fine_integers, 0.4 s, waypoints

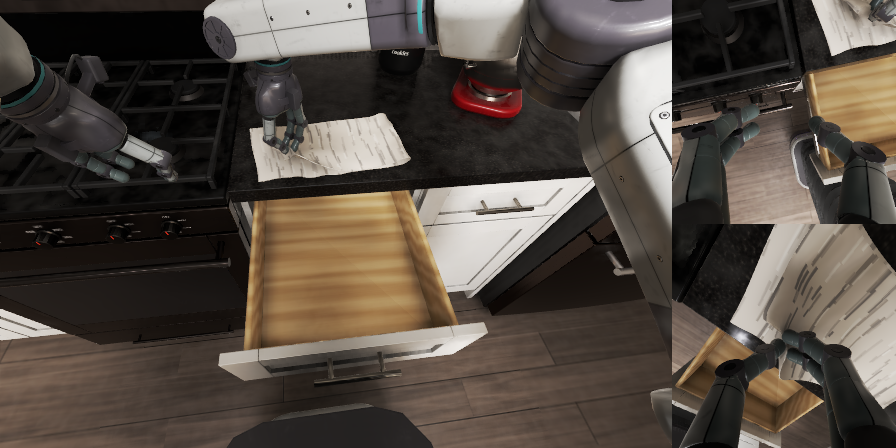R 669 28 973, 2 -1 -100, 71 -70 2, 0, tips 0 -7 146, 12 6 147, -12 10 146. L 522 231 1056, 33 -9 -94, -26 -97 0, 55, tips 0 37 146, 12 -35 147, -12 -35 147. Camera 183 -8 1352, 58 -9 -81, -12 -99 3
66937,2847,97343,28813,12002,242,0,0,-670,14579,1151,593,14667,-1152,967,14628,52244,23064,105559,30217,-3923,5337,5454,0,3657,14570,1152,-3493,14672,-1151,-3523,14676

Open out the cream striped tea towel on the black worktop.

69415,-2493,105746,27348,12163,3795,0,0,2451,12510,1151,-1852,13248,-1152,-1512,13352,52168,23008,105581,30220,-3921,5337,5451,0,3681,14598,1151,-3503,14693,-1152,-3503,14693
